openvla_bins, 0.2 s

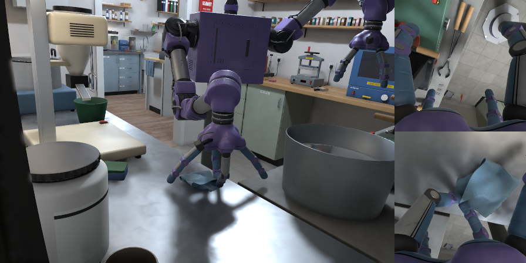R 62 144 865, -3 95 32, -17 -32 93, 1, tips 0 -11 175, 140 0 162, 0 9 174, -138 0 164. L 641 -207 1162, -7 95 31, -96 2 -27, 195, tips 0 110 179, 110 0 179, 0 -110 179, -110 0 179. Camera 414, 7 -95 -31

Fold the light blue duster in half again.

129 128 129 129 116 124 0 128 128 128 124 128 131 128 128 128 133 128 131 128 128 128 128 128 128 255 128 128 128 128 128 128 128 128 128 128 128 128
